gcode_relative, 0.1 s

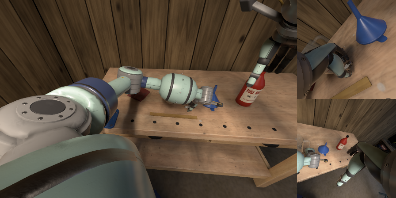R 523 101 367, 0 0 -100, 100 0 0, 96, tips 15 -12 123, 21 106 124, 4 106 125, -13 107 122. L 613 313 17, -7 18 -98, -74 -67 -7, 38, tips 14 -20 124, 24 -73 125, 6 -74 125, -10 -40 66. Camera 103 64 554, 47 57 -68, 76 -65 -1

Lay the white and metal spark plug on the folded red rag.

T2 G91 G1 X0.0 Y0.0 Z0.0 A0.0 B0.0 C0.0 S29.9
T2 M100 (middle) 0.0 1.0 0.0
